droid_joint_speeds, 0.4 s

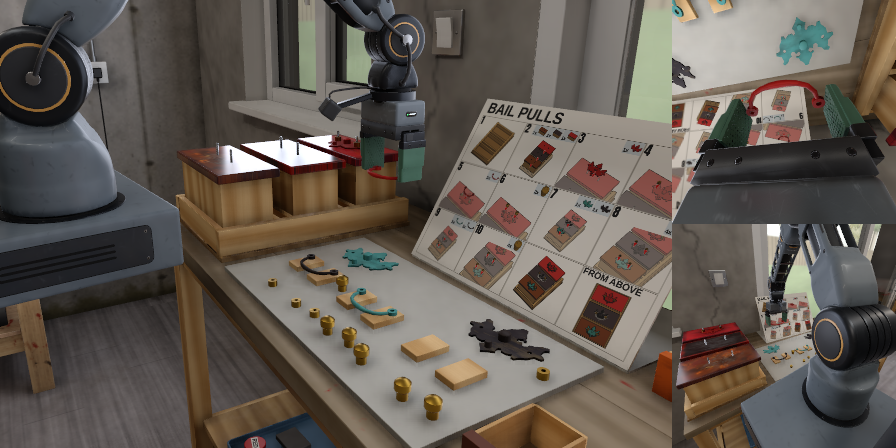R joints 18 33 101 0 46 -11, 507 -145 176, 0 0 -100, 12 99 0, 89. Torso joints 581. Base. Camera -81 -795 376, 56 76 -32, 80 -60 0

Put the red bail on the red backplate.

[-0.52, 0.04, -0.37, 0.00, 0.33, 0.52, 0.16, 0.000, 0.000, 0.000, 0.000]
